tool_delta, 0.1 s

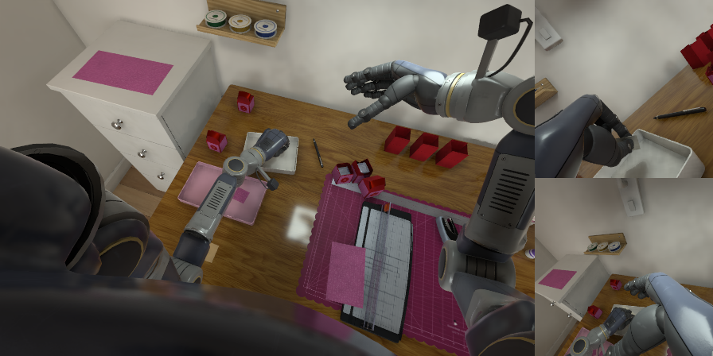R 155 313 323, -81 58 5, 14 11 98, 96, tips 15 -12 123, 21 106 124, 4 106 125, -13 107 122, -28 104 102. L 62 657 466, 40 79 47, -52 61 -60, 0, tips 15 -39 124, 17 -49 125, 6 -45 63, -10 -43 56, -22 -42 51. Camera 1471, 0 89 46, 100 0 0

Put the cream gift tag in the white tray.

R500500500500500500500 L498500506500500500501t503490497i502510496m500500500r500500500l500500500
